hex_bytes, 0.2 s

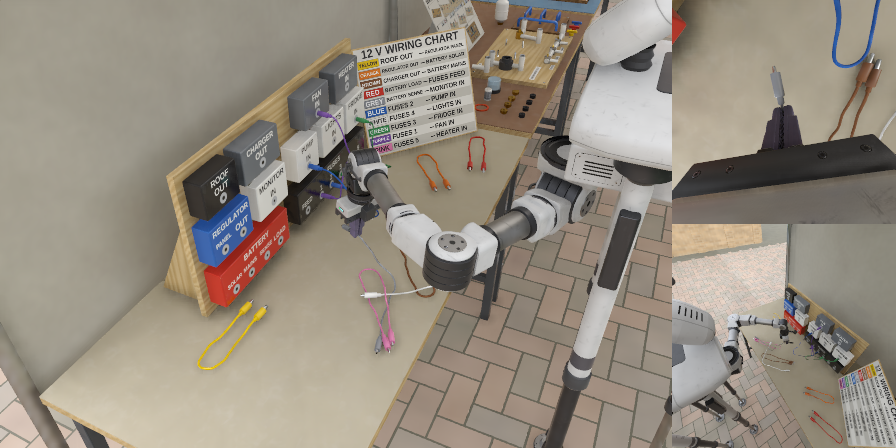R 8 959 1213, -11 98 14, 81 0 59, 3. Base. Camera 1051, -3 61 79, 100 4 0

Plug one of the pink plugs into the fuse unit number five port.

7EE8DD8567DC7FF8DCFF0800800800
